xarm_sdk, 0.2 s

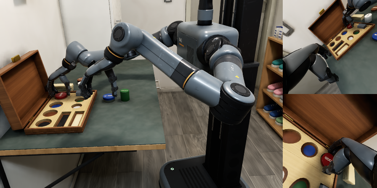R 708 -118 843, 0 0 -100, 98 -20 0, 56, tips 17 10 124, 27 81 125, 6 83 125, -15 76 121. L 521 217 963, 0 0 -100, -94 35 0, 72, tips 17 -2 124, 28 -91 125, 6 -91 125, -17 -91 121. Base. Camera 535 991 1296, -18 -89 -41, -98 21 -4
right.set_servo_cartesian([708.2, -118.0, 842.5, -179.8, -0.1, 78.3])
right.set_gripper_position(492)
right.move_thumb(17.0, 10.1, 124.0)
right.move_index(26.7, 81.3, 124.8)
right.move_middle(5.6, 83.1, 125.0)
right.move_ring(-15.1, 75.5, 121.4)
left.set_servo_cartesian([521.4, 217.3, 963.4, 179.7, 0.0, -110.3])
left.set_gripper_position(637)
left.move_thumb(16.7, -2.4, 123.8)
left.move_index(27.6, -90.8, 125.0)
left.move_middle(5.6, -90.8, 124.6)
left.move_ring(-16.6, -91.1, 121.1)
base.move(0.0, 0.0, 0.0)

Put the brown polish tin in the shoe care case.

right.set_servo_cartesian([709.0, -117.5, 857.8, -179.9, -0.1, 78.3])
right.set_gripper_position(537)
right.move_thumb(17.0, 8.2, 124.0)
right.move_index(26.5, 84.8, 124.8)
right.move_middle(5.6, 84.9, 125.0)
right.move_ring(-16.1, 84.7, 121.3)
left.set_servo_cartesian([521.4, 217.2, 963.3, 179.7, 0.0, -110.3])
left.move_thumb(16.7, -1.6, 123.2)
left.move_index(27.5, -90.8, 125.0)
left.move_middle(5.6, -90.7, 124.7)
left.move_ring(-17.0, -91.4, 121.1)
